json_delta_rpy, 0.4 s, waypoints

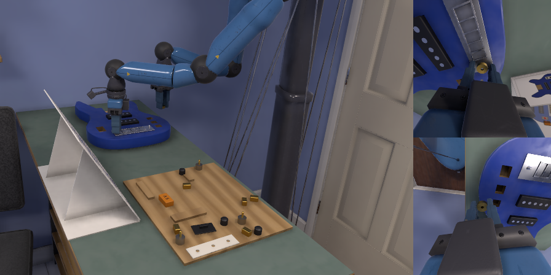R 394 -127 110, 0 0 -100, 79 62 0, 24. L 579 27 69, 0 1 -100, 12 99 1, 33. Base. Camera 553 1440 652, -20 -90 -40, -98 19 7

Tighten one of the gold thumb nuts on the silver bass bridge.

{"right": {"position": {"x": -0.2, "y": -0.2, "z": 0.1}, "grip": 0.10}, "left": {"position": {"x": -0.9, "y": 0.1, "z": 0.2}, "rotation": {"roll": 0.0, "pitch": 0.0, "yaw": 7.1}}, "base": {"forward": -0.1, "left": 0.2, "turn_left": 0.0}}
